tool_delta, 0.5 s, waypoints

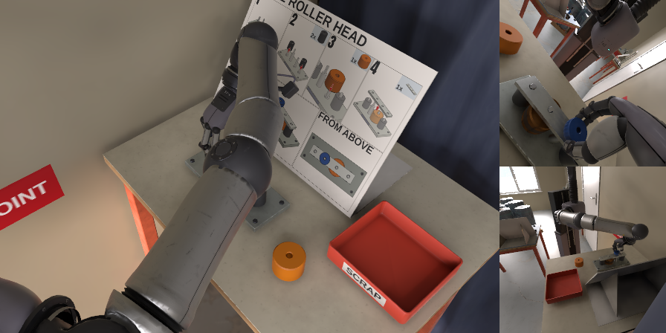R -47 660 639, 0 100 0, -72 0 -69, 31, tips 13 17 104, 20 62 105, 4 61 105, -8 36 47. Base. Camera 747, 0 75 67, 100 0 0

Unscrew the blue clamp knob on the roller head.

R500500499500500604516t501492500i500508500m500508500r500499503 B500500500
